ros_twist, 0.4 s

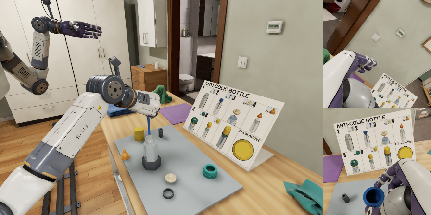R 549 -153 271, 24 66 -71, 94 -34 0, 21, tips 15 21 124, 16 70 125, 6 45 63, -10 42 56, -22 41 51. L 447 274 544, 53 -82 -22, -84 -54 0, 96, tips 15 12 123, 21 -106 124, 4 -106 125, -13 -107 122, -28 -104 102. Base. Camera 341 -683 525, 41 82 -40, 89 -46 -3

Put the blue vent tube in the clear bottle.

right_twist: {linear: {x: 0.002, y: -0.003, z: -0.049}, angular: {x: -0.12, y: 0.04, z: -0.01}}
right_gripper: {position: 0.006}
right_thumb: {thumb_x: 0.000, thumb_y: 0.000, thumb_z: 0.000}
right_index: {index_x: 0.000, index_y: 0.000, index_z: 0.000}
right_middle: {middle_x: 0.000, middle_y: 0.000, middle_z: 0.000}
right_ring: {ring_x: 0.000, ring_y: 0.000, ring_z: 0.000}
right_little: {little_x: 0.000, little_y: 0.000, little_z: 0.000}
left_twist: {linear: {x: 0.000, y: 0.000, z: 0.000}, angular: {x: 0.00, y: 0.00, z: 0.00}}
left_gripper: {position: 0.096}
left_thumb: {thumb_x: 0.000, thumb_y: 0.000, thumb_z: 0.000}
left_index: {index_x: 0.000, index_y: 0.000, index_z: 0.000}
left_middle: {middle_x: 0.000, middle_y: 0.000, middle_z: 0.000}
left_ring: {ring_x: 0.000, ring_y: 0.000, ring_z: 0.000}
left_little: {little_x: 0.000, little_y: 0.000, little_z: 0.000}
cmd_vel: {linear: {x: 0.000, y: 0.000}, angular: {z: 0.000}}
